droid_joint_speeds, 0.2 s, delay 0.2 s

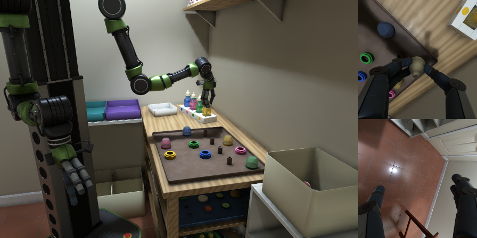R joints 14 -12 117 0 -103 0, 471 -320 947, 66 -17 -73, 71 -18 68, 126, tips 0 -75 146, 12 74 147, -12 74 147. L joints 45 11 100 -23 -78 -144, 404 602 978, 0 -1 -100, 12 99 -1, 21, tips 0 19 145, 12 -18 146, -12 -19 146. Torso joints 736. Base. Camera 994 -642 1350, -51 80 -32, 84 54 0

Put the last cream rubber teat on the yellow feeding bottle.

[0.00, 0.00, 0.00, 0.00, 0.00, 0.00, 0.00, 0.000, 0.000, 0.000, 0.000, 0.000, 0.000, 0.000, 0.000, 0.000, 0.37, 0.28, -0.40, 0.04, 0.14, -0.05, 0.96, 0.000, 0.000, 0.000, 0.000, 0.000, 0.000, 0.000, 0.000, 0.000, 0.000, 0.000, 0.000, 0.00]
